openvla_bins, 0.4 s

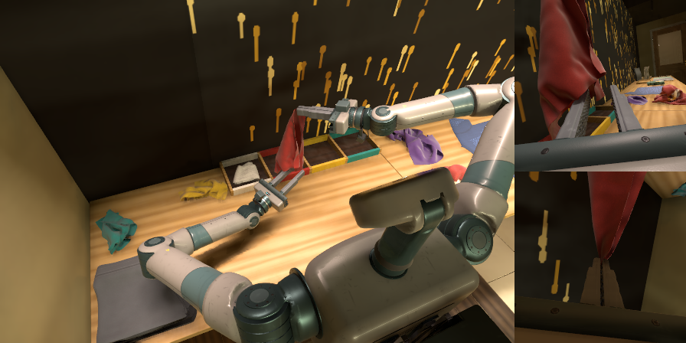R 146 -200 1057, -85 -20 48, -49 64 -59, 2. L 150 -4 1209, 71 -64 30, 69 53 -50, 36. Base. Camera 1097, -1 -68 -73

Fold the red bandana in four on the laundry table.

128 128 128 128 128 128 0 128 128 128 128 128 128 71 128 128 128
